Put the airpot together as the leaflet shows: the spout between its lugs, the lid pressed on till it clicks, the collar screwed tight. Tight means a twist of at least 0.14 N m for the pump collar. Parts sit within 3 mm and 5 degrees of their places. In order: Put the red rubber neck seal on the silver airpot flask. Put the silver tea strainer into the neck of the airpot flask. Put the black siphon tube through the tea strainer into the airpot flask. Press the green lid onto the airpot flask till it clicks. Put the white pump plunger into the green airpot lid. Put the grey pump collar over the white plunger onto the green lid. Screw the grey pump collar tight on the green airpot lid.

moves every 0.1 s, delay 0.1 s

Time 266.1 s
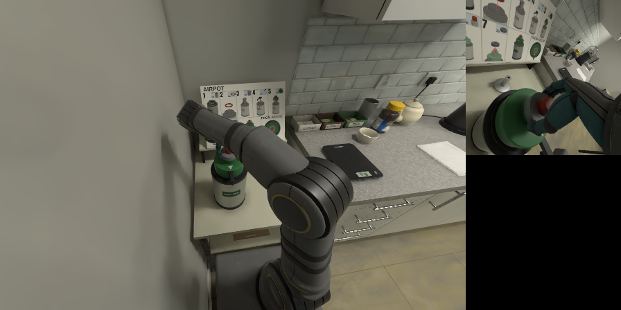C545 R497602356499600500592501540052t511507604i519571605m504573605e526551284

R502500500500528499500
R502500500500520499500t506512499i498494500m500497500
R501500500500512500500
R501500501500507500500
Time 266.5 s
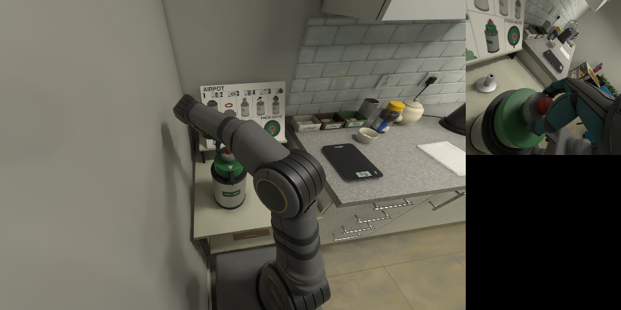C545 R497602356500600500599500515052t510507604i518572605m504572605e522554290

hold
Rt508511500
hold
hold
R502499501t504507500i499496500m500498500
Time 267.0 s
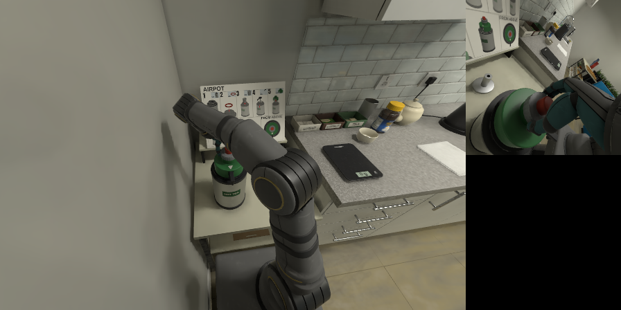C545 R497602356500600500599500513052t511507604i518572605m504572605e522554291

R502496501t500501500i500499500m500499500
R502488501t499499500i500501500m500501500
R501478500500500500500t500499500i500502500m500502500
R501468499501496500500t500499500i500503500m500503500
R502462496503492501500t500498500i500503500m500504500
